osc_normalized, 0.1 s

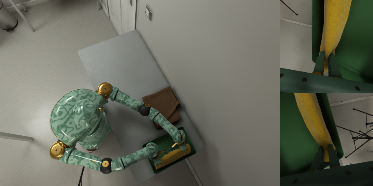R 721 43 877, 50 -11 -86, 68 -56 47, 13. L 831 217 876, 50 -9 -86, -68 57 -46, 11. Base. Camera 505 -29 2224, -12 31 -94, 85 53 6

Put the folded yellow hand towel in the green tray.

[-0.021, 0.016, -0.025, 0.019, 0.041, 0.006, 0.89, -0.016, 0.013, -0.026, 0.028, 0.044, 0.021, 0.87, 0.000, 0.000, 0.000]
